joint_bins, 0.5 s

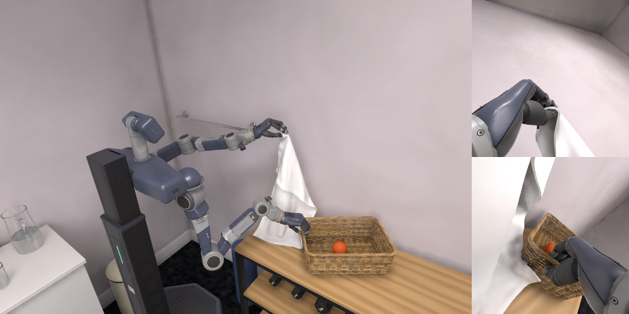R joints 77 16 -40 110 -8 -69 21, 413 -537 107, 20 -27 -94, 55 -76 34, 2, tips 16 41 122, 21 58 124, 4 58 124, -13 59 122, -28 60 110. L joints -28 103 -85 51 -4 -27 94, 506 -402 536, 56 -75 -36, -21 29 -93, 0, tips 14 -39 125, 21 -51 126, 3 -51 126, -12 -47 122, -28 -49 110. Torso joints 478. Camera -544 -1021 999, 68 60 -42, 63 -78 -8

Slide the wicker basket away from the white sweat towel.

128 128 128 128 128 128 128 0 128 128 128 128 128 128 128 128 128 128 128 128 128 128 128 124 130 134 122 120 131 131 0 128 128 128 128 128 128 128 128 128 128 128 128 128 128 128 128
